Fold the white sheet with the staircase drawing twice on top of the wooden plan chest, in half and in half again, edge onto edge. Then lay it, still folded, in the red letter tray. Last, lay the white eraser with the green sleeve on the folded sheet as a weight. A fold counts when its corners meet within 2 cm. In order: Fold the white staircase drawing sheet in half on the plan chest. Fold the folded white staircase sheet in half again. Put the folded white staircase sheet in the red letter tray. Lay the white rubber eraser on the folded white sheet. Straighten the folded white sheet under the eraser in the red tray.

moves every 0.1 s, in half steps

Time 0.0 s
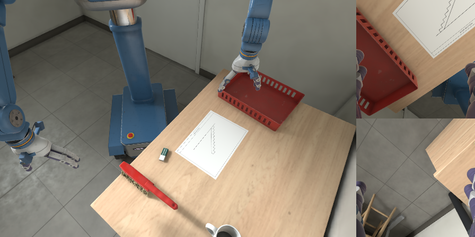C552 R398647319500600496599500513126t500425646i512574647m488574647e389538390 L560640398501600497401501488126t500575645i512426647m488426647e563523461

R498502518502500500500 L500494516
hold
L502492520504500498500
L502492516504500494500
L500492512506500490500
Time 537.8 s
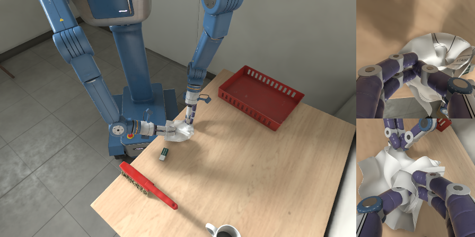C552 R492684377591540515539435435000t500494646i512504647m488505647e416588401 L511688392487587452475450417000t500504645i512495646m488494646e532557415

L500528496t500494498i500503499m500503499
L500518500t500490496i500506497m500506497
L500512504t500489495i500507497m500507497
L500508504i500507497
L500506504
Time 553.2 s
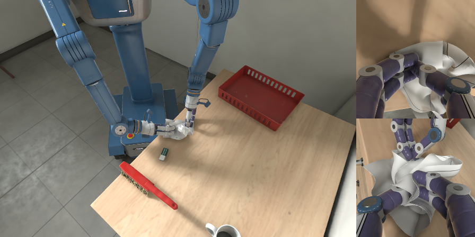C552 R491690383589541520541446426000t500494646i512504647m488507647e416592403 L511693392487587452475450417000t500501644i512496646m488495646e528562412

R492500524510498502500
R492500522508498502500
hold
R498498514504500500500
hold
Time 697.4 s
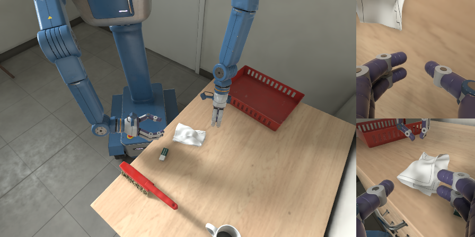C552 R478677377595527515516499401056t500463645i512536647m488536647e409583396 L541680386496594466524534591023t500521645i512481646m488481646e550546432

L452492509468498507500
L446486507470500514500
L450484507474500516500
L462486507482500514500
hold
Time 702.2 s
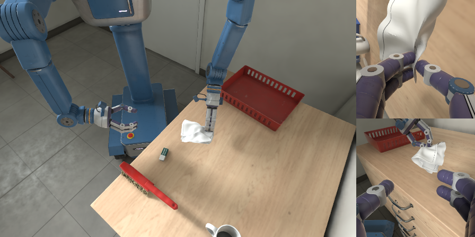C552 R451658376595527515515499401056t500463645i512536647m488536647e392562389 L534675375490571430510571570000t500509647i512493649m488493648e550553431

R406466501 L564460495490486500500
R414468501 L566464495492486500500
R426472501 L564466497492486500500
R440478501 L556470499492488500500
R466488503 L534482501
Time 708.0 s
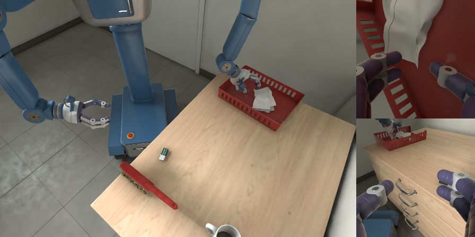C552 R429650375595527515516500401056t500463645i512536647m488536647e371554389 L594682441572570503430572497036t500527645i512474647m488474647e566563457

L494484508
hold
hold
L504478486500508498500
L503460464500516496500
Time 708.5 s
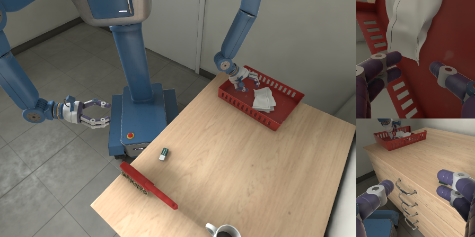C552 R429650375595527515516500401056t500463645i512536647m488536647e371554389 L592680441572569503431572498036t500527645i512474647m488474647e567562460

L501448448500522494500
L497446438500526496500
L489454432500528500500
L483464434502530504500
L477470434502532508500
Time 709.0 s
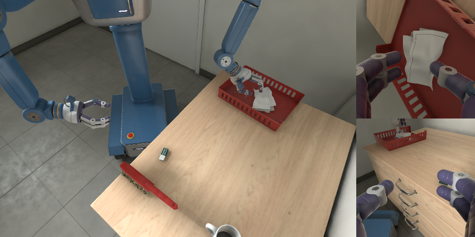C552 R429650375595527515516500401056t500463645i512536647m488536647e371554389 L589669421571569486433573515036t500527645i512474647m488474647e568557465

L473474432502534510500
L473476432502532510500
L473478434500530510500
L473482446490516516500
L471484460480502522500
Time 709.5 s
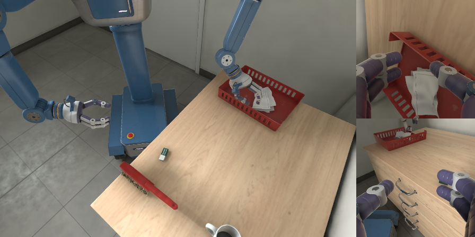C552 R429650375595527515516500401056t500463645i512536647m488536647e371554389 L581665403560574470433567533036t500527645i512474647m488474647e566550459

L469486468476494526500
L461486463476496530500
L449488451481500532500
L437490443485506532500
L427492439491510532500
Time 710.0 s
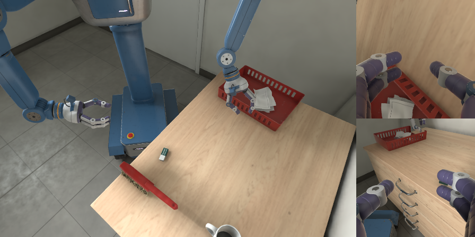C552 R429650375595527515516500401056t500463645i512536647m488536647e371554389 L566663387537581455416550519036t500527645i512474647m488474647e562545453

L421496439497512532500
L417500441502512528500
L413502445508514526500
L411506447514514522500
L411510453518512518500
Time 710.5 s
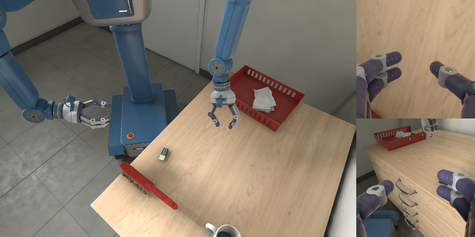C552 R429650375595527515516500401056t500463645i512536647m488536647e371554389 L543665370512589456409527530036t500527645i512474647m488474647e542536429

L409512457518510516500
L405514462520508514500
L407516467522506510500
L410514469522506506500
L410516473522502502500
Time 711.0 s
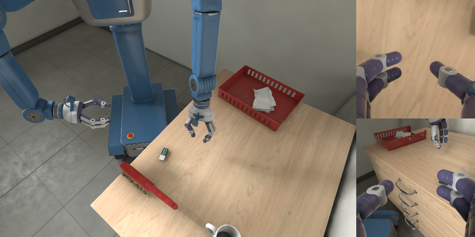C552 R429650375595527515516500401056t500463645i512536647m488536647e371554389 L518670360500597474409511540036t500527645i512474647m488474647e514538411

L406524478522500502500
L404528482520498502500
L404530486520496500500
L410530489518494500500
L418526493514494500500
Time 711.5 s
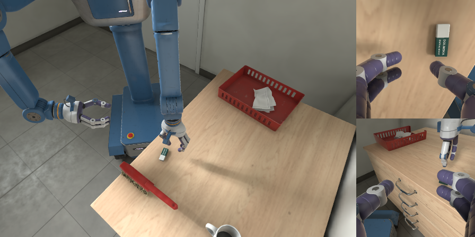C552 R429650375595527515516500401056t500463645i512536647m488536647e371554389 L495677355501600492408504539036t500527645i512474647m488474647e489549404

L438518497508494500500
L456514499506496500500
L478506502
L492500504
hold
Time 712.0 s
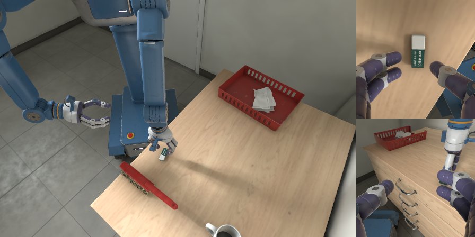C552 R429650375595527515516500401056t500463645i512536647m488536647e371554389 L483682354502600500407502536036t500527645i512474647m488474647e482554404

hold
hold
hold
L498498502
hold
L496498504
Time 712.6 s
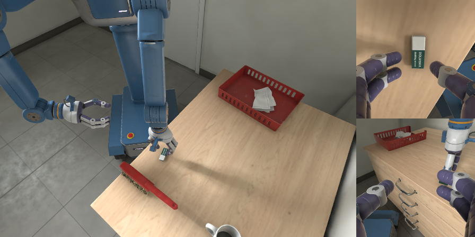C552 R429650375595527515516500401056t500463645i512536647m488536647e371554389 L483682353502600499407502536036t500527645i512474647m488474647e482554404

hold
hold
L498518506500498500500
L498538506
L498544506500496500500
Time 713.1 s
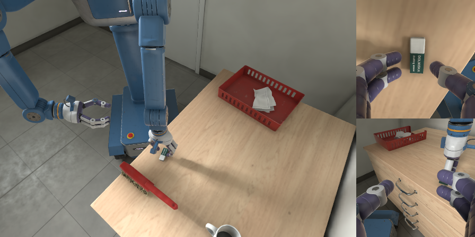C552 R429650375595527515516500401056t500463645i512536647m488536647e371554389 L483686354502600500406502535036t500527645i512474647m488474647e483559403

L498536506
L496526508
L496516506
L498508506
hold
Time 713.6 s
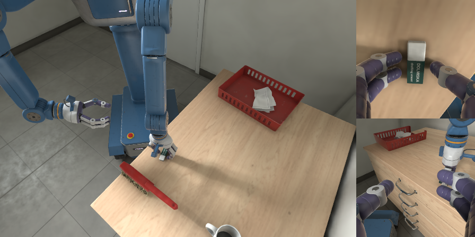C552 R429650375595527515516500401056t500463645i512536647m488536647e371554389 L483693354502600500406502533036t500527645i512474647m488474647e483565403

hold
Lt500495500i500505500m500505500
hold
Lt500495500i500505500m500505500
Lt500495500i500506500m500505500
Lt500495500i500505500m500505500
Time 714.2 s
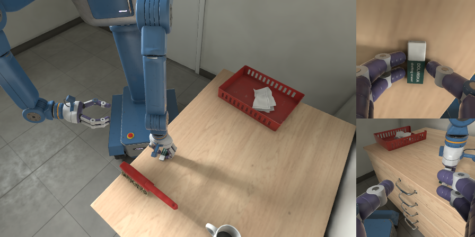C552 R429650375595527515516500401056t500463645i512536647m488536647e371554389 L483693354502600500406502533025t500522645i512480647m488479647e483565403

Lt500495500i500506500m500505500
Lt500495500i500506500m500505500
Lt500501500i500501500m500505500
Lt500496498i500503498m500502499
Lt500492497i500506497m500505498
Lt500487496i500509497m500507497
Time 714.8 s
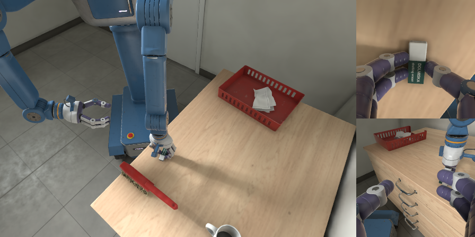C552 R429650375595527515516500401056t500463645i512536647m488536647e371554389 L483693354502600500406502533018t500519645i512484647m488484647e483565403

Lt500488496
Li500509497
Lm500508497
hold
L498494504
L504478506
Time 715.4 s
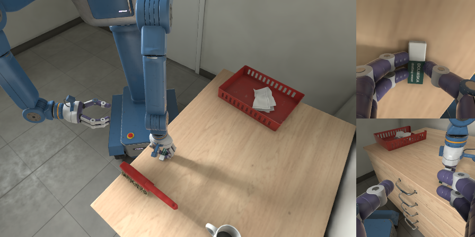C552 R429650375595527515516500401056t500463645i512536647m488536647e371554389 L483693354502600500406502533016t500518645i512484647m488484646e483565403

L510456508
L520434512
L530422516500498502500
L556432521500496502500
L580454527500494500500
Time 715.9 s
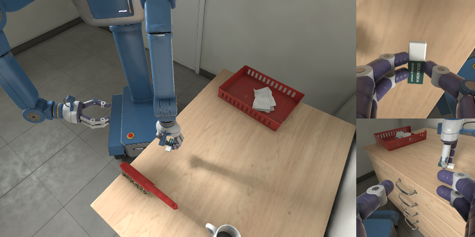C552 R429650375595527515516500401056t500463645i512536647m488536647e371554389 L493677357502600499405502531016t500518645i512484647m488484646e487549404

L598474528502492500500
L604486530502490500500
L606490530500490498500
L606490530500490498500
L609490532502492498500
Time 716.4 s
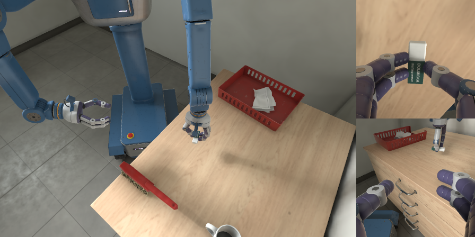C552 R429650375595527515516500401056t500463645i512536647m488536647e371554389 L520673364501600499403501523016t500518645i512484647m488484646e510543408

L609490532502492498500
L613490532500490496500
L611490534500490496500
L611490540502490496500
L611490544502490498500
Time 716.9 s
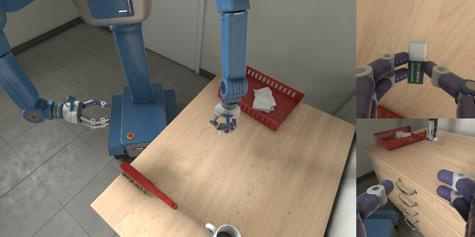C552 R429650375595527515516500401056t500463645i512536647m488536647e371554389 L545671371501600499401501516016t500518645i512484647m488484646e532543418

L609490546504490498500
L607492546506488496500
L605494548506488496500
L605494554506488496500
L603494556506488496500
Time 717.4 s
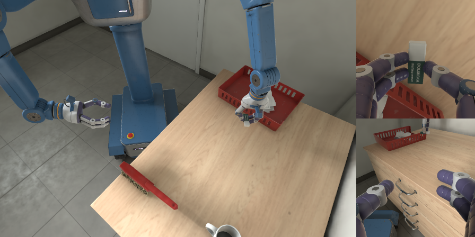C552 R429650375595527515516500401056t500463645i512536647m488536647e371554389 L575671384501600503400501506016t500518645i512484647m488484646e549548430

L601494558508488496500
L599494560508488496500
L597496562508488498500
L587500573506490498500
L571506583504490498500
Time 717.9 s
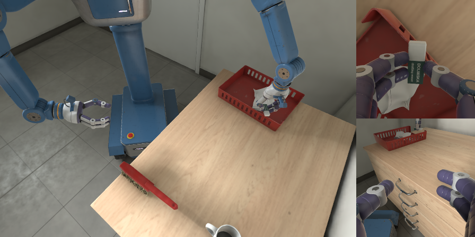C552 R429650375595527515516500401056t500463645i512536647m488536647e371554389 L597671397500600508400500497016t500518645i512484647m488484646e557556440

L557512593504490496500
L539514589504492496500
L527512582504494498500
L519508566
L509502540
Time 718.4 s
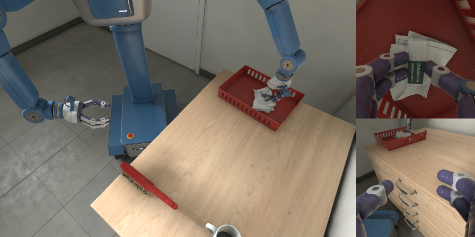C552 R429650375595527515516500401056t500463645i512536647m488536647e371554389 L608677418500599510400501491016t500518645i512484647m488484646e564559451

hold
L496492510
hold
L498494508
L498504510496498498500
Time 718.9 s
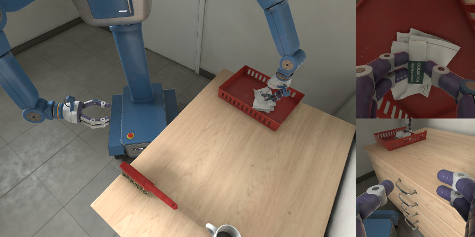C552 R429650375595527515516500401056t500463645i512536647m488536647e371554389 L609677418501599510400502491016t500518645i512484647m488484646e564560452

L498516514490498498500
L498522514486500498500
L498520512486500498500
L500518510
L500516508
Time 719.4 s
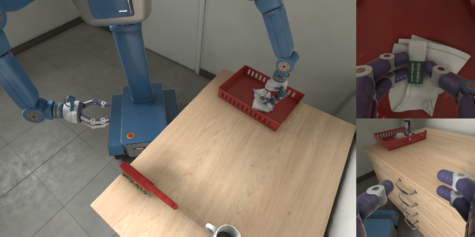C552 R429650375595527515516500401056t500463645i512536647m488536647e371554389 L609685419502600501400502490016t500518645i512484647m488484646e565563453

L498514506
L500514506
L500512508498500498500
L498510508
hold
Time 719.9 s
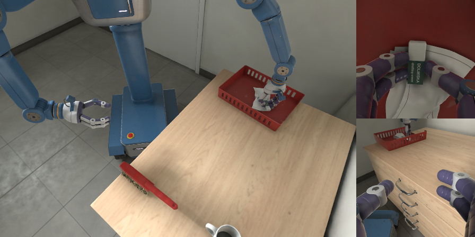C552 R429650375595527515516500401056t500463645i512536647m488536647e371554389 L610690419502600500400502491016t500518645i512484647m488484646e563568449

L498496506500500500500
hold
hold
hold
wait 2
L498492506
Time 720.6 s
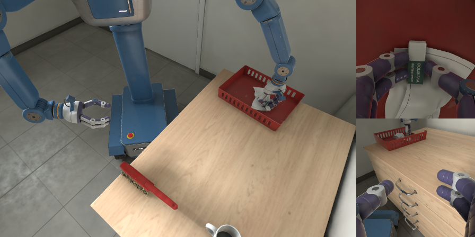C552 R429650375595527515516500401056t500463645i512536647m488536647e371554389 L610690419502600500400502491016t500518645i512484647m488484646e563569449

L498482506
L496472508
L496462510
L494458514
L492456520
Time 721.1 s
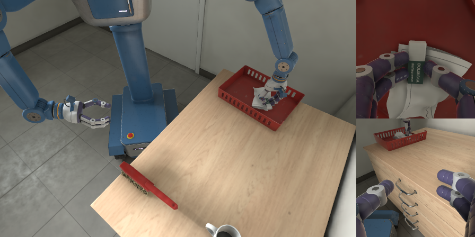C552 R429650375595527515516500401056t500463645i512536647m488536647e371554389 L609684420502600500400502491016t500518645i512484647m488484646e565563454

L490458528
L489464536502500502500
L487472540
L489480532
hold
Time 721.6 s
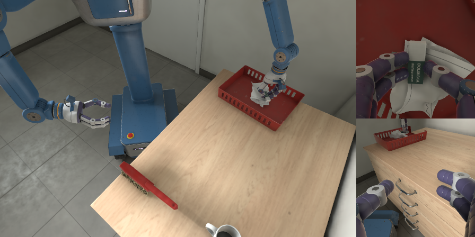C552 R429650375595527515516500401056t500463645i512536647m488536647e371554389 L608678426501600500400501491016t500518645i512484647m488484646e569559469

hold
hold
hold
hold
L492486512
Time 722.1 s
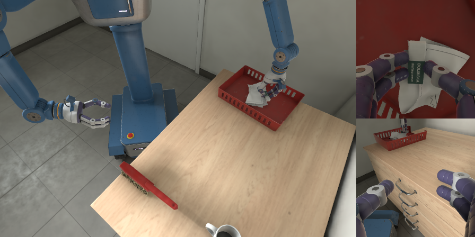C552 R429650375595527515516500401056t500463645i512536647m488536647e371554389 L607678426501600501400501491016t500518645i512484647m488484646e569559469

hold
hold
hold
hold
L482494510506500500500
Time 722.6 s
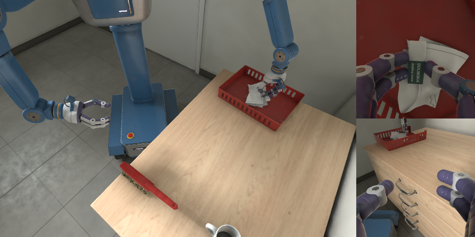C552 R429650375595527515516500401056t500463645i512536647m488536647e371554389 L607678426501600501400501491016t500518645i512484647m488484646e569559469

L468502509510500500500
L466512507508498500500
L474520508
L486526508498500500500
L498528504496500498500
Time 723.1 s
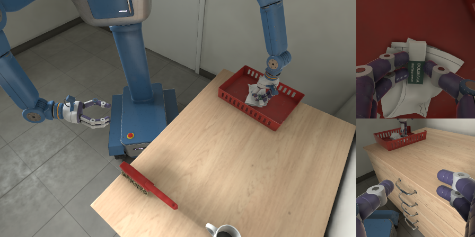C552 R429650375595527515516500401056t500463645i512536647m488536647e371554389 L602685426501600505400501490016t500518645i512484647m488484646e567560460

L512516492496500498500
L520504482494500498500
L524496476494500498500
L524494476496500498500
L524494474
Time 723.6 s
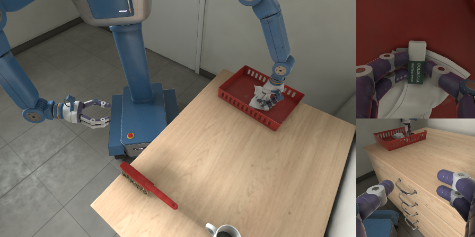C552 R429650375595527515516500401056t500463645i512536647m488536647e371554389 L608689419502600501400502490016t500518645i512484647m488484646e563566450

L524492476
L522492478
L516492482
L508494494
hold
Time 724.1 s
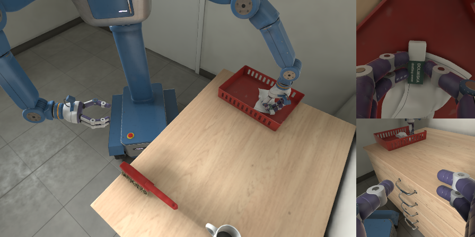C552 R429650375595527515516500401056t500463645i512536647m488536647e371554389 L613689413502600501400502491016t500518645i512484647m488484646e560574444

L498492508
hold
hold
hold
hold
L496490508
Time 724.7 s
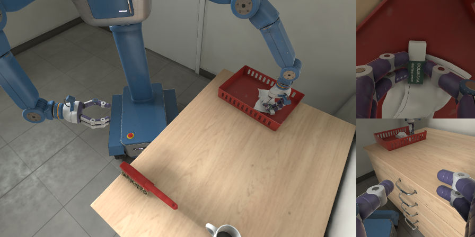C552 R429650375595527515516500401056t500463645i512536647m488536647e371554389 L613689413502600501400502491016t500518645i512484647m488484646e560573444

L496482508
L498474508
L498462508
L498454508500500500500
L498448510
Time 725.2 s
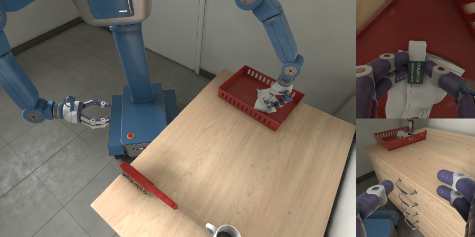C552 R429650375595527515516500401056t500463645i512536647m488536647e371554389 L613683413502600500400502491016t500518645i512484647m488484646e562567447

L496446512
L494450518
L490460526
L492476522
L496486514
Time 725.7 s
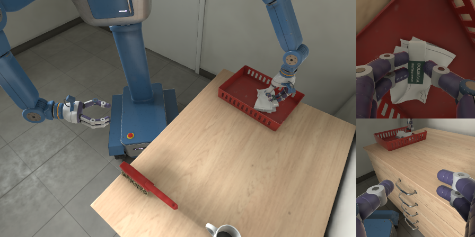C552 R429650375595527515516500401056t500463645i512536647m488536647e371554389 L612674415502600500400502491016t500518645i512484647m488484646e566558456

hold
hold
hold
L489498540514498502500
L485508566526498502500
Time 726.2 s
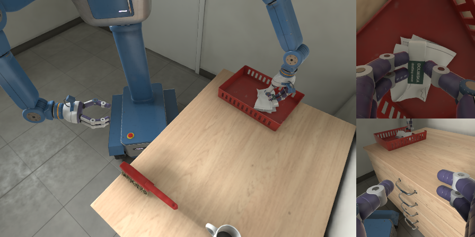C552 R429650375595527515516500401056t500463645i512536647m488536647e371554389 L611674417501600504400501490016t500518645i512484647m488484646e566559456

L487516566522500502500
L491518548
L496520530500500500500
L502522518494500498500
L504522512490500498500
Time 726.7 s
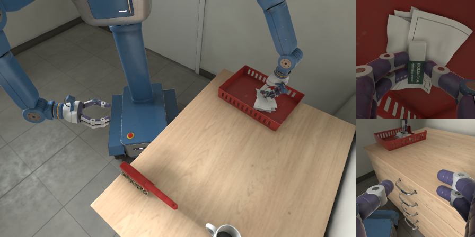C552 R429650375595527515516500401056t500463645i512536647m488536647e371554389 L611681427500599512400501491016t500518645i512484647m488484646e566563455

L504520510488500498500
L506516510488500498500
L504516508488500498500
L502512508492498498500
L502508508494500498500
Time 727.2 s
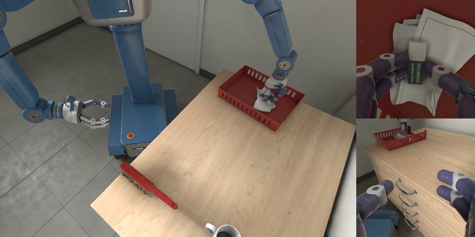C552 R429650375595527515516500401056t500463645i512536647m488536647e371554389 L612688427501600502400501491016t500518645i512484647m488484646e566567455

L500502506
hold
L498496506
hold
hold
